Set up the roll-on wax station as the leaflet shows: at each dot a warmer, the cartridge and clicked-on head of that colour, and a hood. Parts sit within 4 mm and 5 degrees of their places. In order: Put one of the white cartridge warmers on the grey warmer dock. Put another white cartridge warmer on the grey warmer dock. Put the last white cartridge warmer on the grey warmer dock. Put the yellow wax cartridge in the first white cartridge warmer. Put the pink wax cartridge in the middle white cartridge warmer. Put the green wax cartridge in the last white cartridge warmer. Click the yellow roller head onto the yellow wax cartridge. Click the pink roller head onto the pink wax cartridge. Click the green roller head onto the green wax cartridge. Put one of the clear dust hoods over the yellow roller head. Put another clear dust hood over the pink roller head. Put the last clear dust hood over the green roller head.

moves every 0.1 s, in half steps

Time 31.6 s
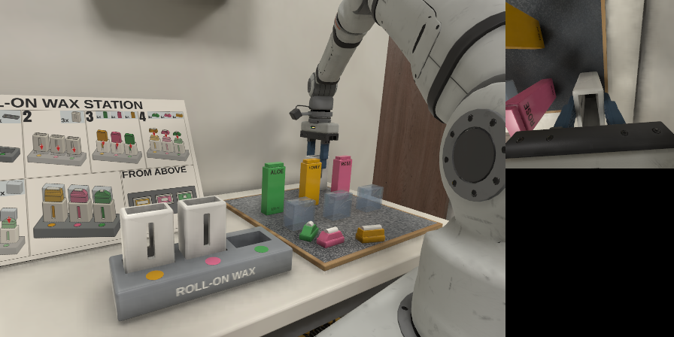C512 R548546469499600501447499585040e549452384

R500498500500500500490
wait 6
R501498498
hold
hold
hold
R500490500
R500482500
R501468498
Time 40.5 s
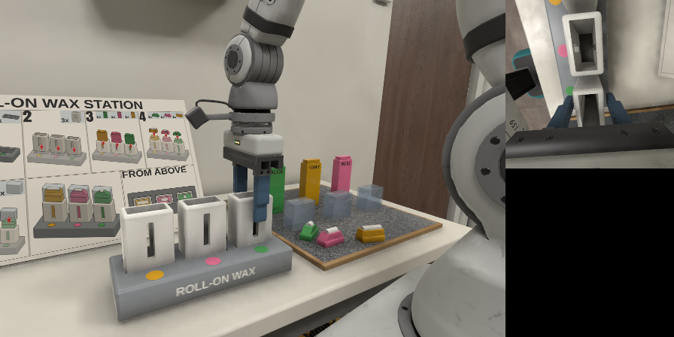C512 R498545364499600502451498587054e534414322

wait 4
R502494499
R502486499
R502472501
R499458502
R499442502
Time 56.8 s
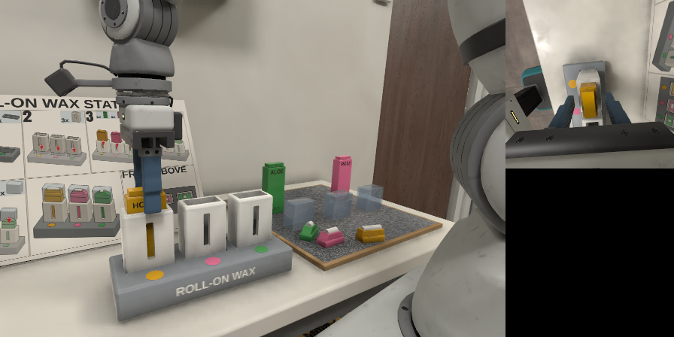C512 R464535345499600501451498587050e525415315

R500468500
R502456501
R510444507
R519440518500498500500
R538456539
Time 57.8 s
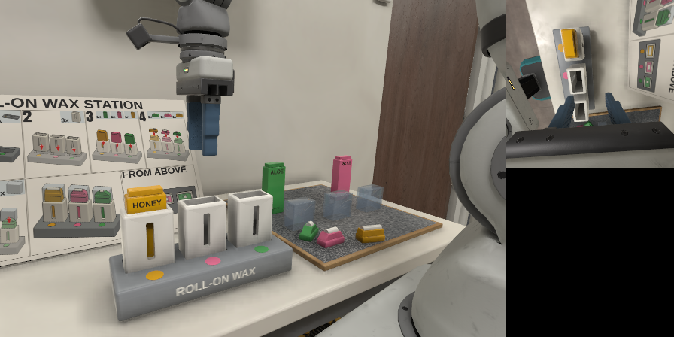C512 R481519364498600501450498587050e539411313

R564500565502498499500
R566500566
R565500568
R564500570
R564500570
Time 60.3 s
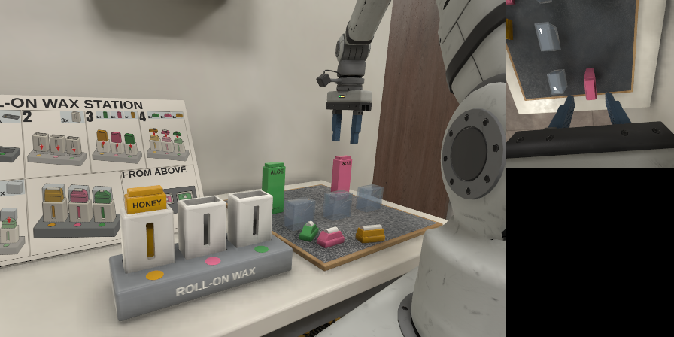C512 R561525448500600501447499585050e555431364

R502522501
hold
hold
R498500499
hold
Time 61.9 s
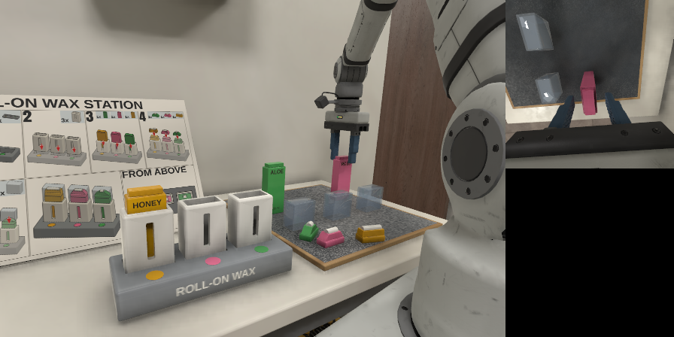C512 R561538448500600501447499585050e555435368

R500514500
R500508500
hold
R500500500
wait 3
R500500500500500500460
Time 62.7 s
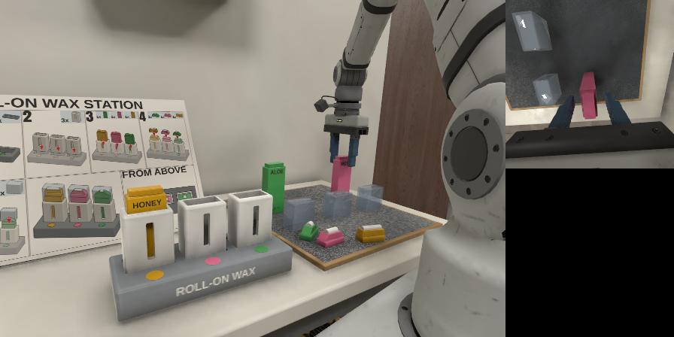C512 R560539449500600501447499585050e555436369

R500500500500500500460
R500500500500500500460
R500498500500500500460
hold
hold
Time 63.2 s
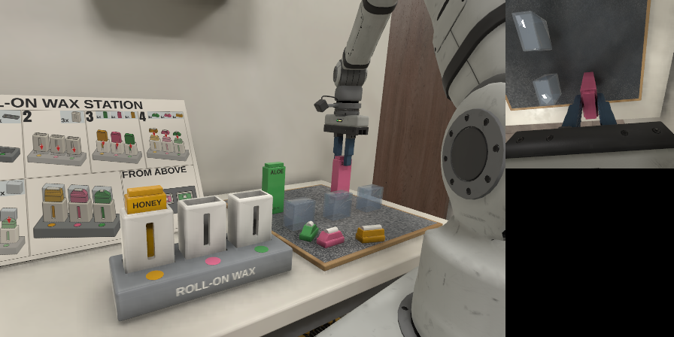C512 R560539449500600501447499585024e555436369

hold
hold
R501492498
R501482498
R501468498
R500456500
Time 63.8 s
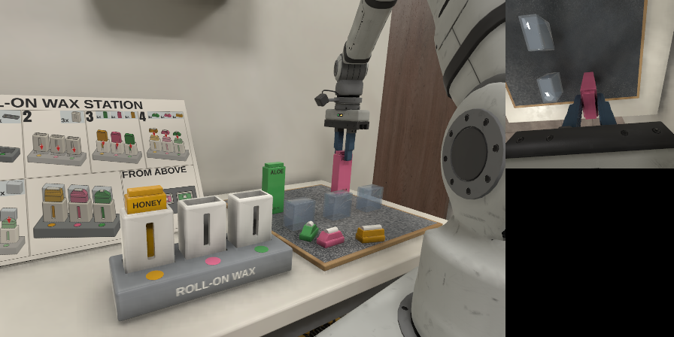C512 R561535448500600501447499585023e555434367

R500442500
R501430498
R501418498
R497412497
R487414488
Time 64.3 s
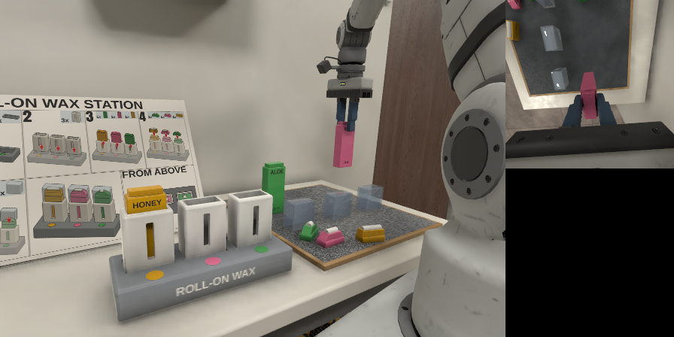C512 R560516448500600502447499585023e555429361

R477424472500502500500
R465446456
R454470444
R444488437
R441496432
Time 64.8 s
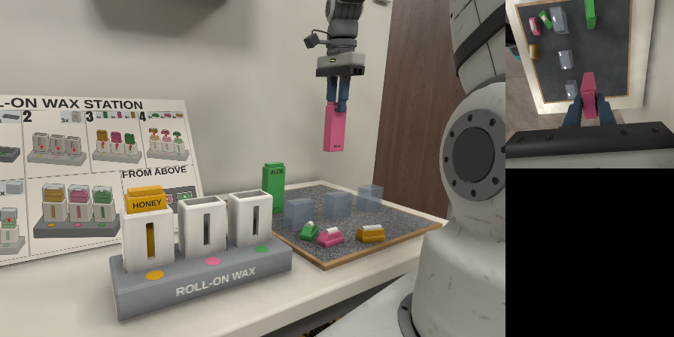C512 R548504434500600502448498585023e551421347

R444500431499502502500
R444500431
R442498430
R442498430
R442496428
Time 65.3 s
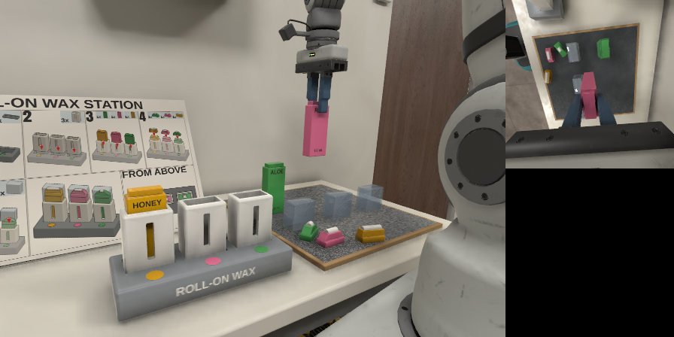C512 R533504415500600502449498586023e547415331

R442496430500502500500
R441498432
R443500434
R443502433
R444500429498502501500
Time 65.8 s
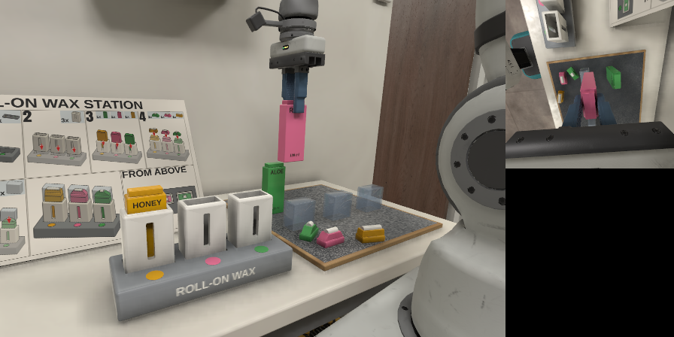C512 R517505397500600502450498586023e546411318

R442500428
R443502433
R441502432
R441498432
R441496432500502500500
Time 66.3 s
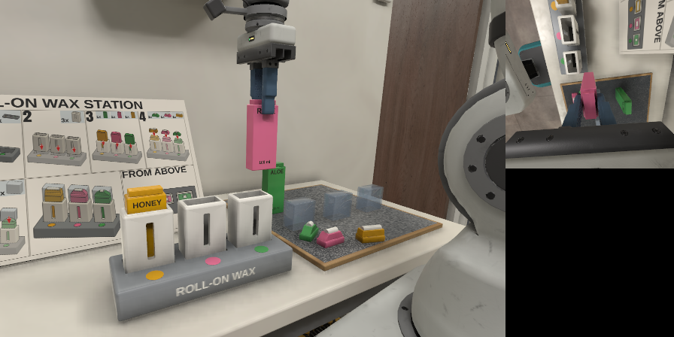C512 R501505378500600502451498587023e547410308

R441496434
R441498434
R443498434
R446502438
R450506443
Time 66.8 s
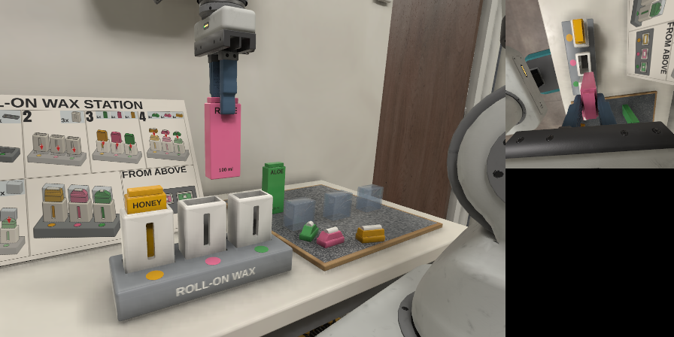C512 R486505360500600502451498587023e549410305

R460512454
R471516466
R485516481
R496514493
R500508500
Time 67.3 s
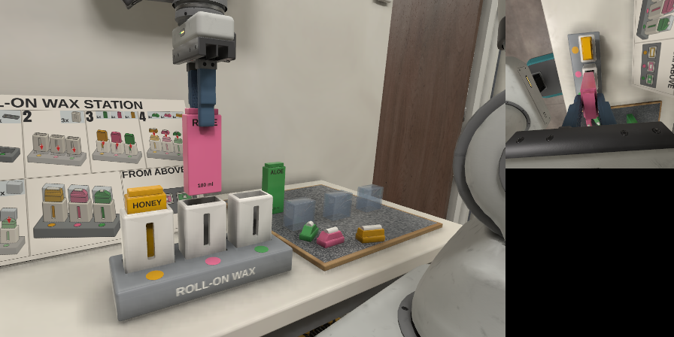C512 R481509354500600502451498587023e547410305

hold
hold
hold
R500502500
R498506501
R498510501501500502500
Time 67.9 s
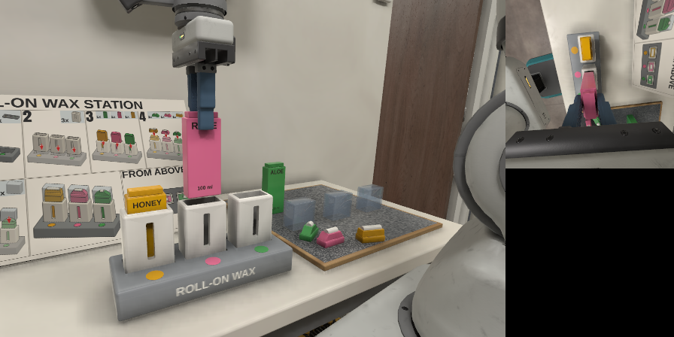C512 R481510354500600502451498587023e546410306

R499510502
R499510502
R500510500
R500510500
R500508500
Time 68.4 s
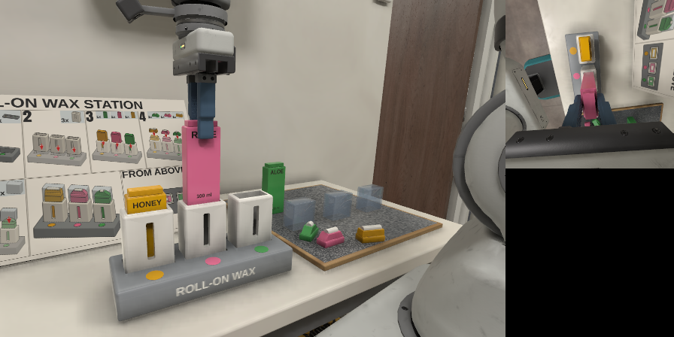C512 R481513355499600502451497587023e545410306

R500510500
R500510500
R500510500
R499510502
R499510502
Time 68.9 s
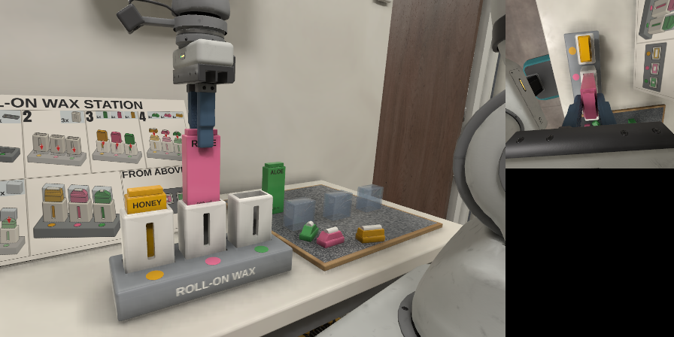C512 R481516355499600502451498587023e544410308

R500510500
R500510500
R500510500
R500510500
R500510500
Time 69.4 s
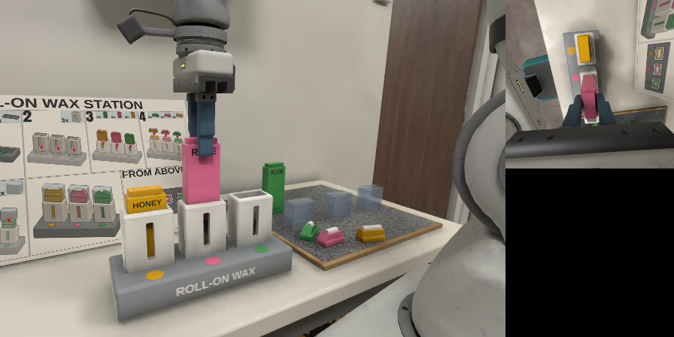C512 R481519355499600502451497587023e542411309

R500510500
R500512500
R500512500
R500510500
R500508500
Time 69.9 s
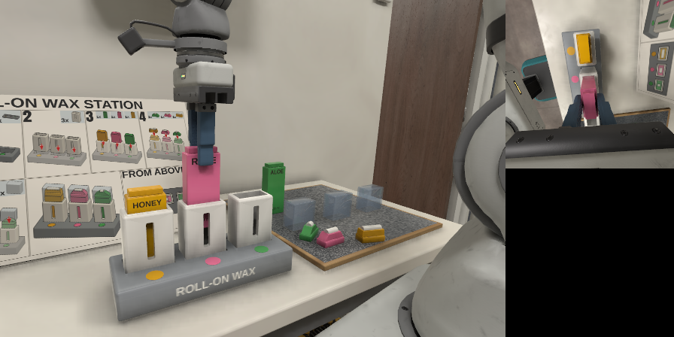C512 R481522355499600502451498587023e541411310

R500510500
R500512500
R500512500
R500510500
R500510500
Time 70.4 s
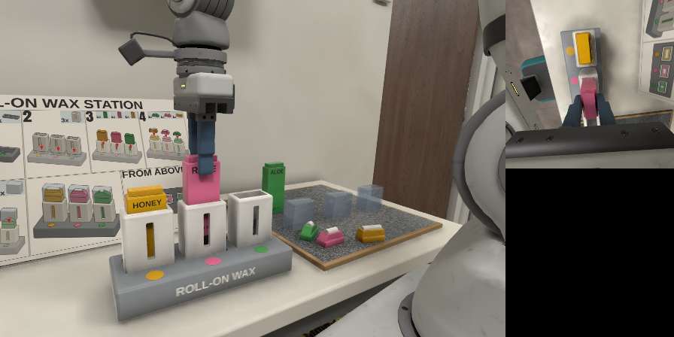C512 R481525355499600502451498587023e539411311

R500510500
R500510500
R500510500
R500512500
R499512502
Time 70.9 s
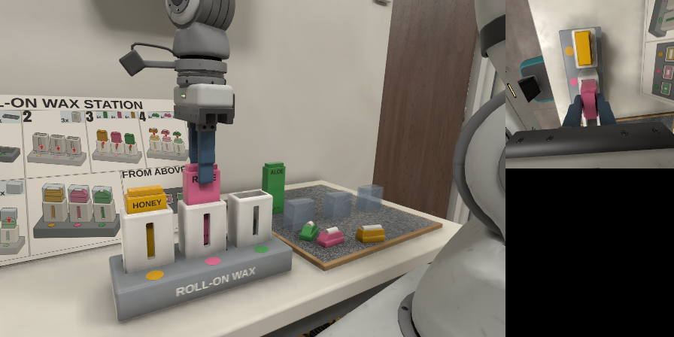C512 R481529354499600502451497587023e537412312

R499512502
R500510500
R500510500
R500512500
R500512500
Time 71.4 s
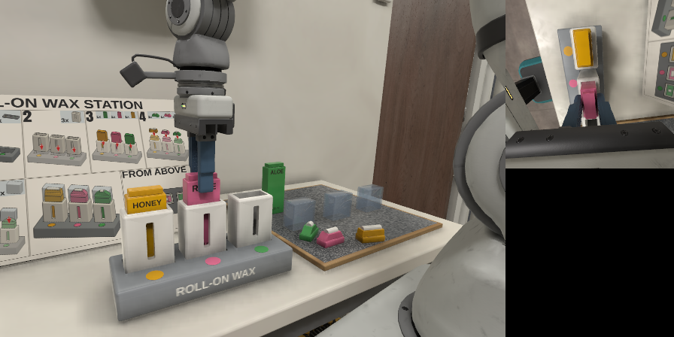C512 R481532354499600502451498587023e535412314

R500512500
R500510500
R500510500
R500508500
R502506501
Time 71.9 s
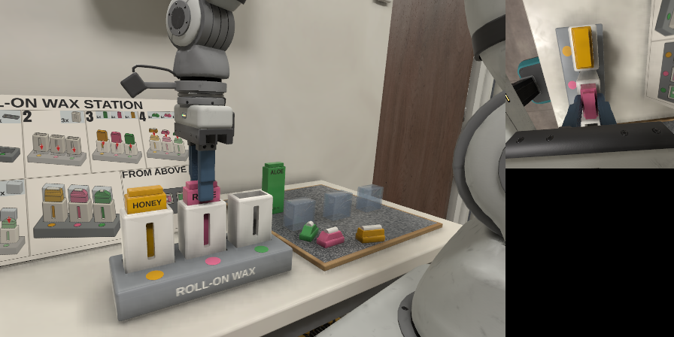C512 R481535354499600502451497587023e533413315

R501504502
R499506502
R500500500
hold
hold
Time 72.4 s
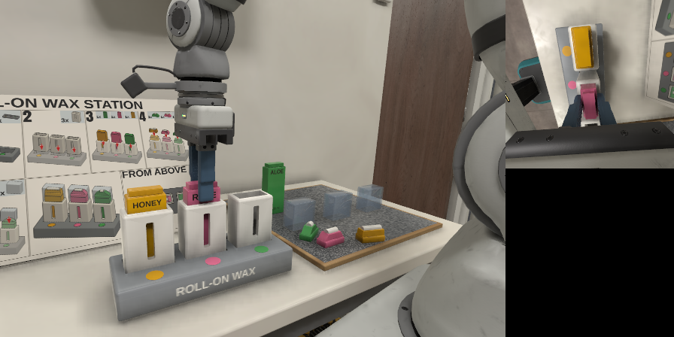C512 R481535354499600502451497587023e533413315

hold
hold
hold
R500500500500500500527
hold
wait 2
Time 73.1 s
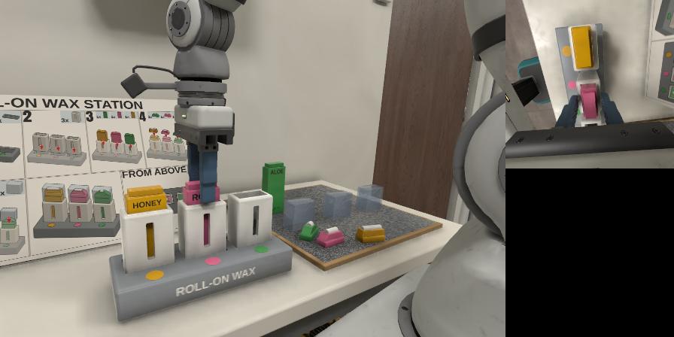C512 R481535355499600502451497587042e533413315

hold
hold
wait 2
R500492500
R502482501
R502468501
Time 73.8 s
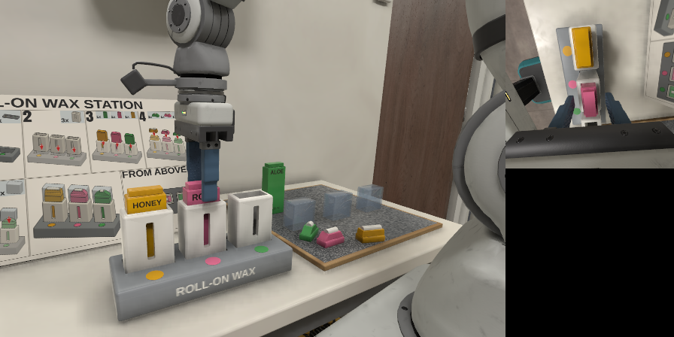C512 R481533355499600502451498587050e534412315

R501458502
R505448512
R511442526
R523456549499498498500
R533478571
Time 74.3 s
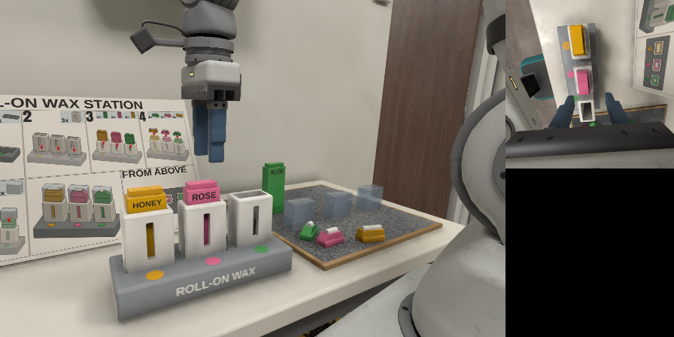C512 R484520360499600502451498587050e541411311

R538494583500498500500
R540498583
R540498581
R540502581501498498500
R541502579
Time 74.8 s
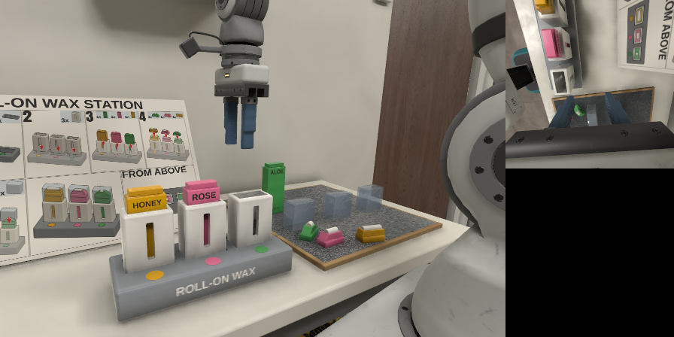C512 R494519382499600501450498586050e539412319

R541502577
R539502577
R537502578
R538502581500498500500
R538502581
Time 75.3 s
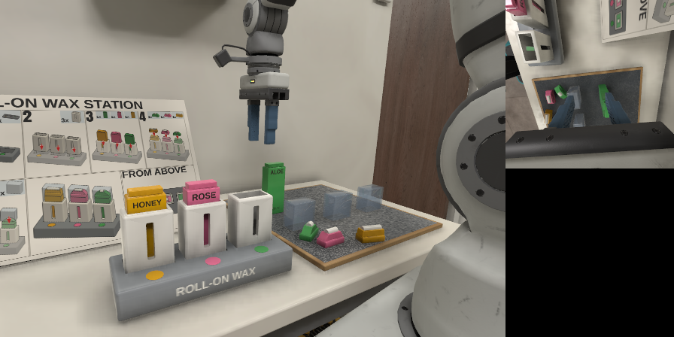C512 R505520404499600501449499586050e538416332

R538510574
R533518562502498499500
R523530542
R512536522
R504532507
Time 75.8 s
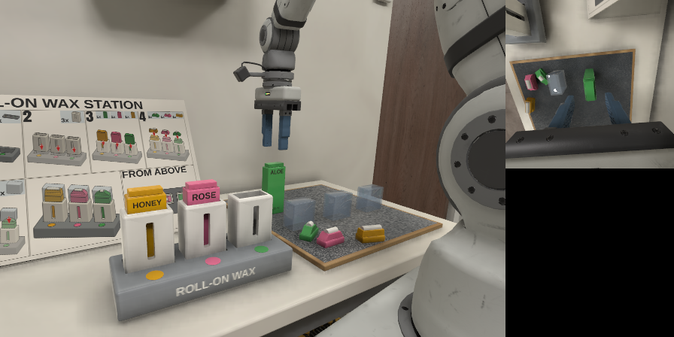C512 R512526418499600501448499585050e537420343

R502520501
R501508498
R500502500
hold
hold
R500502500
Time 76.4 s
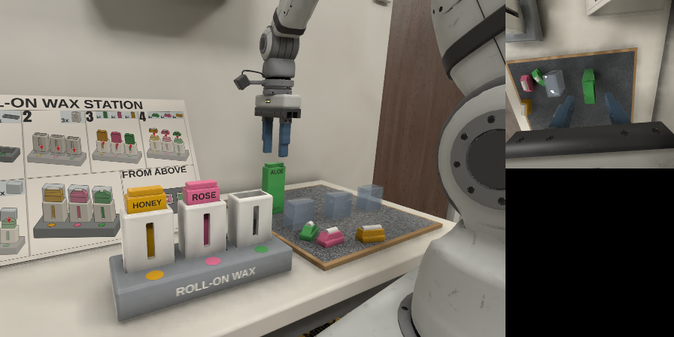C512 R512529418499600502448498585050e537421345

R501506498
R501516498
R500522500
R499528502
R500530500
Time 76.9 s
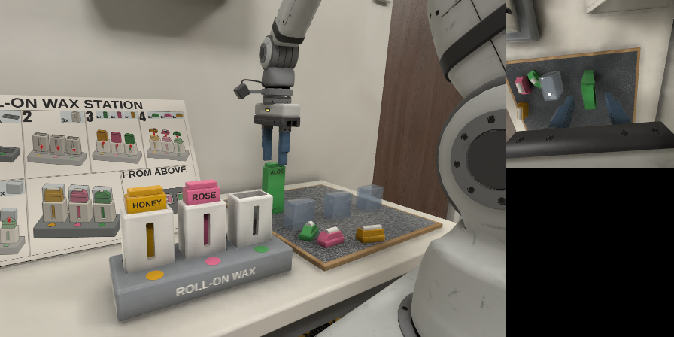C512 R512534418499600502448498585050e536422347

R500530500
R498526499
R498520499
R500512500
hold
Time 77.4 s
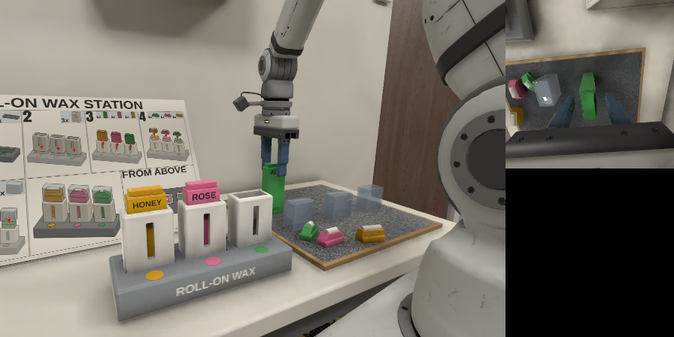C512 R512540418499600502448498585050e535424350

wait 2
R501500498500500500460
R501500498500500500460
R500498500500500500460
R500498500500500500460
R500500500500500500462
